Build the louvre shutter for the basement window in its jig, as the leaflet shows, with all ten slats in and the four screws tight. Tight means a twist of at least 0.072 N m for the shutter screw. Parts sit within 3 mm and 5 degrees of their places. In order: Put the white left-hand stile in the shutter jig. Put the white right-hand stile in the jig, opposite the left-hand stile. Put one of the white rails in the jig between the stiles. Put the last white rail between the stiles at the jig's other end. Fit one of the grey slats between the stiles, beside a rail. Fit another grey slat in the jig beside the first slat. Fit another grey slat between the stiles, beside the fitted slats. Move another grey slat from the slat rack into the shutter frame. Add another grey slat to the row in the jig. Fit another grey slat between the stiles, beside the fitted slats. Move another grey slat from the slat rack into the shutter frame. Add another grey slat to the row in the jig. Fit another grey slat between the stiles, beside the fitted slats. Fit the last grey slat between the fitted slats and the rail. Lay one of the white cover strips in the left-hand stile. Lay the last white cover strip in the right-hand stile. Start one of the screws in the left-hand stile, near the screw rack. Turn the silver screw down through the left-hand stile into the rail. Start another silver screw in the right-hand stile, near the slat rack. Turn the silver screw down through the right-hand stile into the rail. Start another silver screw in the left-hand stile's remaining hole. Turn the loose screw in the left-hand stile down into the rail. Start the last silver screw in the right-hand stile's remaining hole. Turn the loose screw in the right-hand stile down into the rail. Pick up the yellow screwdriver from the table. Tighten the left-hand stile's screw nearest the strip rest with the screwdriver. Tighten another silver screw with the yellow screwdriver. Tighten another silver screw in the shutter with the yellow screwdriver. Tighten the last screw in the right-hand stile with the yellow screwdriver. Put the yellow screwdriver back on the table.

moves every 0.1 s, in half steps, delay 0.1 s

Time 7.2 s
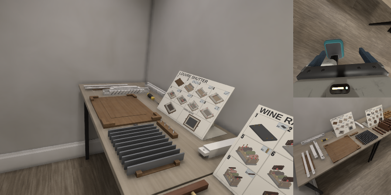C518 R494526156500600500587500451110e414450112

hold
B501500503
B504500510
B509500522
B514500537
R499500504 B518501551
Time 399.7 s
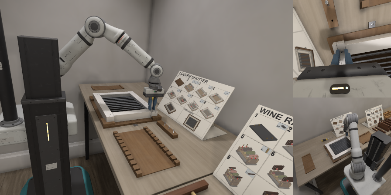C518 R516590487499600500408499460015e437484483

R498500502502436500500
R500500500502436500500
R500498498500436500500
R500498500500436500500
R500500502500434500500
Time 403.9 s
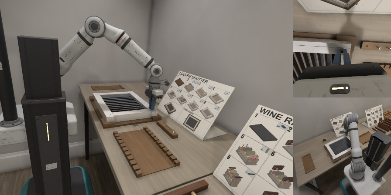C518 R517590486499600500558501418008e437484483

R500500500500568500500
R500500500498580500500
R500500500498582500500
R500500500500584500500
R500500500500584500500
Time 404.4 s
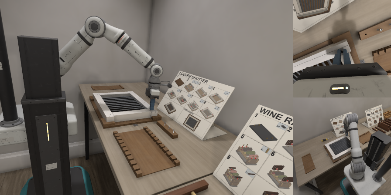C518 R517590486499600500506500400008e437484483

R500500500500584502500
R500500500500582502500
R500500500500582500500
R500500500498584500500
R500500500498584500500
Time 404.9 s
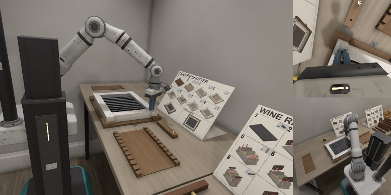C518 R516590487499600501437500422008e437484483

R500500500500584500500
R500500500500582500500
R500500500500582500500
R500500500498584500500
R500500500500584500500
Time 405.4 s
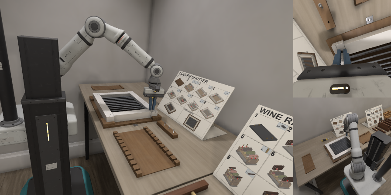C518 R516590487499600501401499486008e437484483

R500500500500584502500
R500500500500584502500
R500500500498582500500
R500500500498582500500
R500500500500574500500
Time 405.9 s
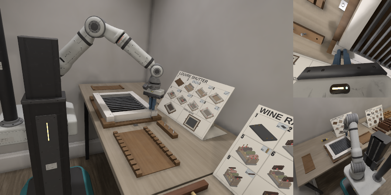C518 R517590488499600501418499557008e437484483

R500500500500544500500
hold
hold
R500500500500500500507
hold
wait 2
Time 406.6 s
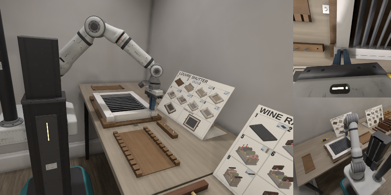C518 R517590488499600501442499582008e437484483

hold
hold
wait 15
R500500500500496500500
R500500500500476500500
R500500500500452500500
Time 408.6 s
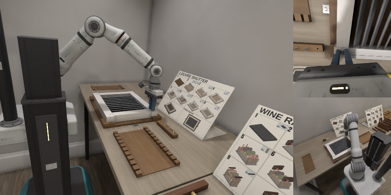C518 R517590488499600501441499581015e437484483

R500500500500424500500
R500500500502404498500
R500500500502394498500
R500498500500392498500
R500500502500392500500
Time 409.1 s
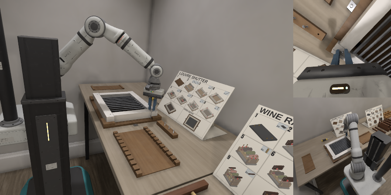C518 R517590487500600501403500526015e437484482

R500500502500392500500
R500500500500392500500
R500498500502392498500
R500498500502392498500
R500500498500392498500
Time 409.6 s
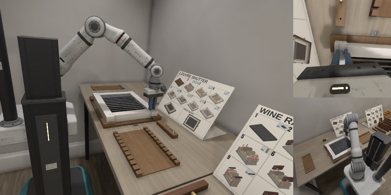C518 R517590487500600501424500435015e437484483

R500500500500390500500
R500500500500390500500
R500500500500392500500
R500500500500392498500
R500500500502392498500
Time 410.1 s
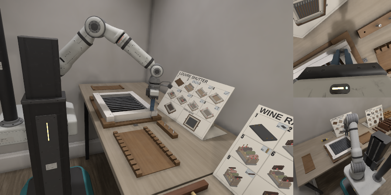C518 R517590486500600501502501400015e437484482

R500500500502392498500
R500500500500392498500
R500498500500392498500
R498498500500392500500
R498500500500392500500
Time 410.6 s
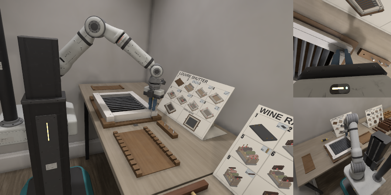C518 R518590486500600501588501453015e437484482

R500500502500392498500
R500500502502392498500
R500500500502392498500
R500500498500392498500
R500500500500392498500
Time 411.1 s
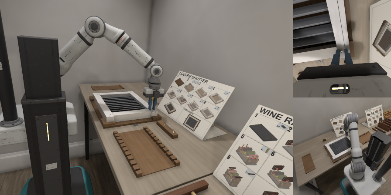C518 R518590487499600502593500537015e437484482

R500498500500396500500
R500500500500416500500
R500500500500440498500
R500500502500468498500
R500498500500488500500
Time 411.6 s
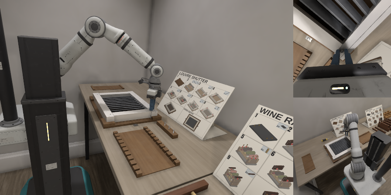C518 R518590487499600501529499596015e437484483

R500500500
R500500500500500500492
hold
hold
hold
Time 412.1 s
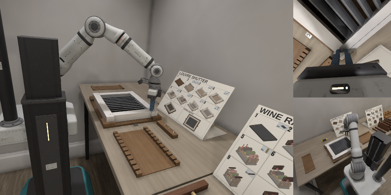C518 R518590488500600501523499597015e437484483

hold
hold
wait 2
R500500500502524500500
R498500500502550500500
R498500500500580502500
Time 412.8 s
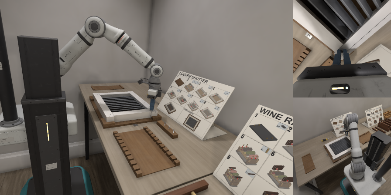C518 R518590487500600501529499596008e437484482

R498500500498600502500
R500500502498610502500
R500500502500614502500
R500500502500614502500
R500500502500614500500
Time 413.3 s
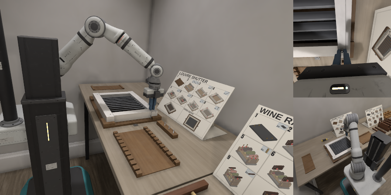C518 R518590487499600501592500540008e437484482

R500500502500614500500
R502500502500614502500
R502500502500614502500
R502500502498614502500
R502500502498614500500
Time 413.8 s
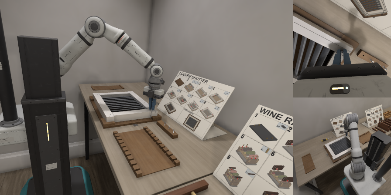C518 R517590486499600501582501443008e437484482

R502500502500616500500
R502500502500616500500
R502500502500614500500
R502500500500614500500
R502500500500614500500
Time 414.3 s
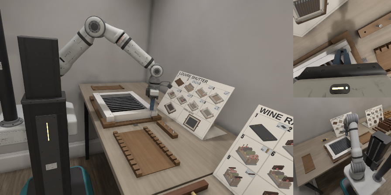C518 R517590486499600501494501400008e437484483

R502500500500614500500
R502500500500614500500
R502500500500614500500
R502500500500614502500
R502500500500614502500
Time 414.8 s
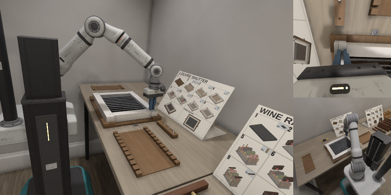C518 R516590487500600501412500453008e437484483

R502500500498614500500
R502500500498614500500
R502500500500614500500
R502498500500614500500
R502498500500610500500
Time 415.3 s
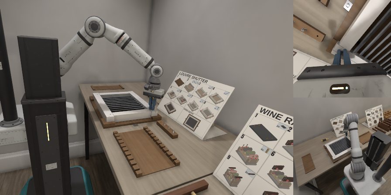C518 R517590488499600501414499551008e437484482

R500498500500592500500
R500498500500568500500
R500498500500538500500
hold
hold
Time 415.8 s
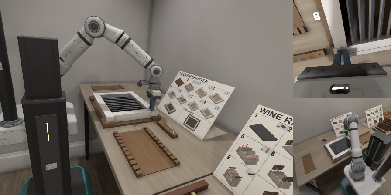C518 R517590488500600501466498594008e437484482

hold
hold
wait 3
R500496500500500500507
hold
R500498500
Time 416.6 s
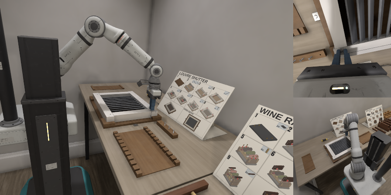C518 R517590488500600502469499595015e437484482

hold
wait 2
R500500500500488500500
R500500500500466500500
R500500500500436500500
R500500500500410500500
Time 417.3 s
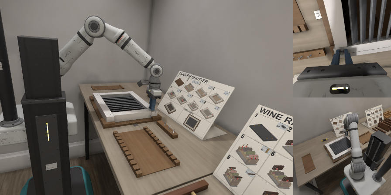C518 R517590488500600501459498591015e437484482

R500500500500394498500
R500500500500386498500
R500500500500386498500
R500500502500386500500
R498500502502386500500
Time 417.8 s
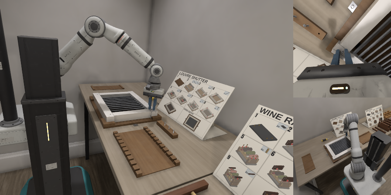C518 R517590487500600501403500523015e437484483

R498500500502386500500
R500500498502386498500
R500500500500386498500
R500498500500386498500
R500498500500386500500
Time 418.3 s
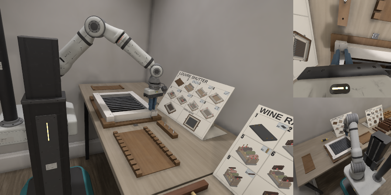C518 R517590487500600501430501429015e437484482

R500500500500386500500
R500500500500386498500
R500500502502386498500
R500498500502386498500
R500500500500386500500
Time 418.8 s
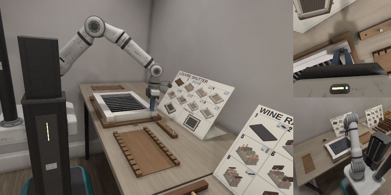C518 R517590486500600501524501403015e437484482

R500500500500386498500
R500500500500386498500
R500500500500386498500
R498500500500386500500
R500500500500386500500
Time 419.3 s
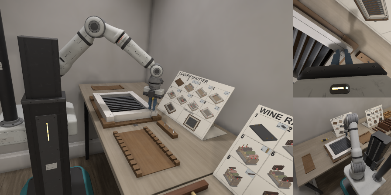C518 R518590487500600501595501469015e437484483

R500500500502386498500
R500500500502386498500
R500498500500386498500
R500498500500384498500
R500500500502398498500
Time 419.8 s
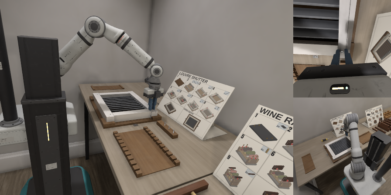C518 R518590487499600501576500565015e437484483

R500500500502420500500
R500500500500448500500
hold
R498500500500494500500
hold
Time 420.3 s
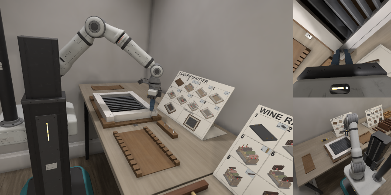C518 R518590488499600501524499597015e437484482

R500500500500500500492
hold
hold
hold
hold
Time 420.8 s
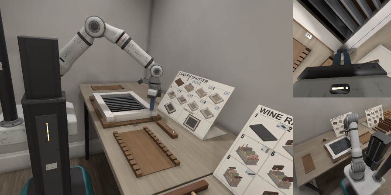C518 R518590488499600501524499597008e437484482

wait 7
R500500500500524500500
R500500500500550500500
R500500500500578500500
R500500500498600502500
R500500500498612502500
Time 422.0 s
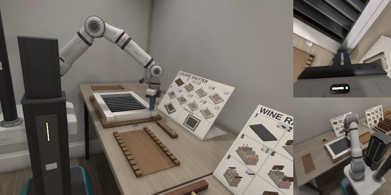C518 R518590487500600502553499585008e437484482

R500500502500614502500
R500500502500614500500
R500500502498614500500
R500500502498614502500
R500500502500614502500
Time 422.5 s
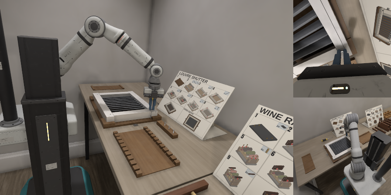C518 R518590487500600501600500500008e437484483

R500500502500614500500
R502500502500614500500
R502500502500614502500
R500500500500616502500
R500500500500614500500
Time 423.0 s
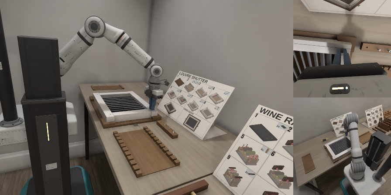C518 R517590486500600501552501415008e437484483

R500500500500614500500
R500500500500614502500
R500500500500614502500
R500500500500614502500
R498500502500614502500
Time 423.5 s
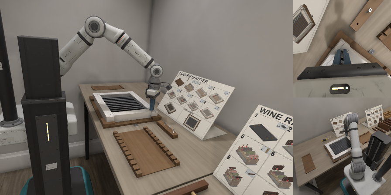C518 R517590486500600501455501411008e437484482

R500500502500614502500
R500500502498616502500
R500500500498616500500
R502500500500614500500
R500500502500614500500
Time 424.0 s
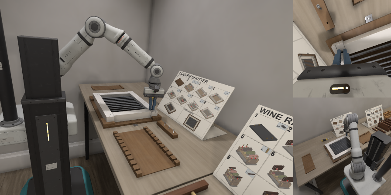C518 R516590487499600501400499493008e437484483

R502500500500614502500
R502500500498614502500
R500500500498608500500
R500500500500576500500
R500500500500542500500
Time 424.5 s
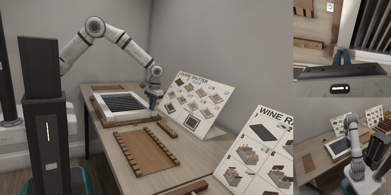C518 R517590488499600501433498575008e437484483

R500500500500524500500
R500500500500520500500
R500500500500518500500
R500500500500516500500
R500500500500510500500
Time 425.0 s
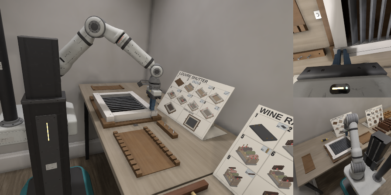C518 R517590488499600502464498593008e437484482

hold
hold
R500500500500500500507
hold
hold
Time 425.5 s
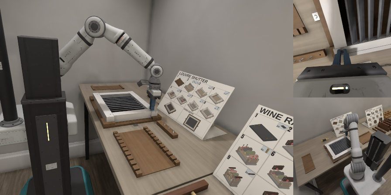C518 R517590488499600502469498595008e437484482

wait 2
R500498500
R500498500500496500500
R500498500500478500500
R500498500500454498500
R500500500500424498500
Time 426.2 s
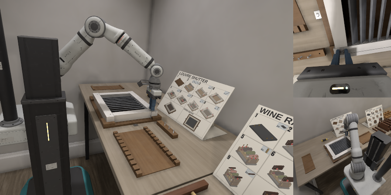C518 R517590488499600502459498591015e437484482

R500500500500400498500
R500500500500388500500
R500500500500386500500
R498500500500386500500
R498500502502386498500
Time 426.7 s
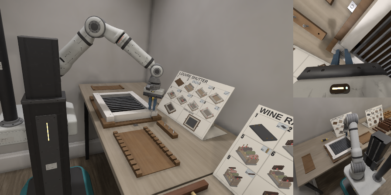C518 R517590487499600501406499533015e437484483

R500498502502386498500
R500498500502386498500
R500500500500386500500
R500500500500386500500
R500500500500386498500
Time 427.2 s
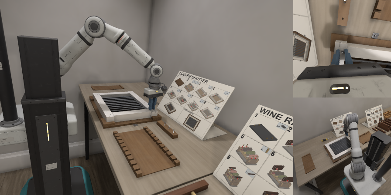C518 R516590487499600501429500429015e437484483

R500500500500386498500
R500500500500386498500
R500500500500386500500
R500500500500386500500
R500500500502386500500
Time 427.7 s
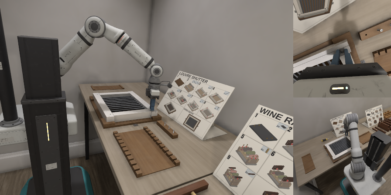C518 R517590486500600501523501403015e437484483

R500500500502384498500
R500500500500386498500
R500498500500386498500
R500500500500386500500
R500500500502386498500
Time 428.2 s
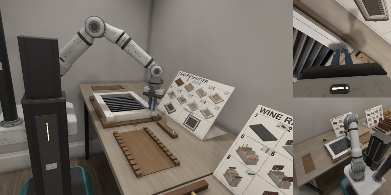C518 R518590487500600501595501469015e437484483

R500500500502386498500
R500498500500386498500
R500498500500386498500
R500500500500386498500
R498500500500390498500
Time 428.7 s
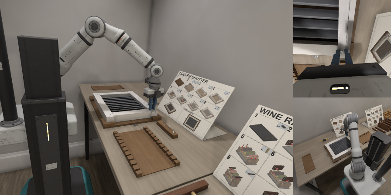C518 R518590487500600501576499565015e437484483

R498500500500408500500
R500498500500432500500
R500500500500464500500
hold
R500500500502498500500
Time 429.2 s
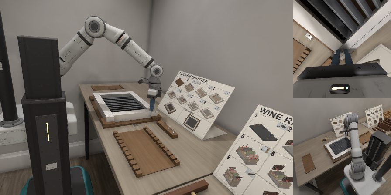C518 R518590488499600501525499597015e437484483

R500500500502500500485
R500500500500500500500
hold
hold
hold
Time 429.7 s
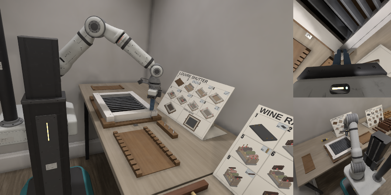C518 R518590488499600501524499597008e437484482

hold
R500498502500516500500
R500498500500532500500
R500498502500552500500
R498498502500568500500
R498498502500576502500
